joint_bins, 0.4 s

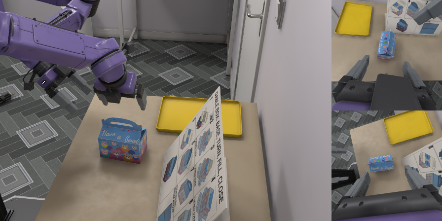R joints 123 29 40 93 -18 -48 133, 548 -87 244, 5 47 -88, 100 -10 0, 94. L joints 69 24 80 130 -21 119 -122, 393 -9 185, 70 -9 -71, -13 -99 0, 94. Torso joints 840. Base. Camera 761 -916 837, -10 80 -59, 99 12 0

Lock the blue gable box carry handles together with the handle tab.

128 131 130 129 125 126 131 255 129 127 127 130 128 131 128 254 128 128 128 128
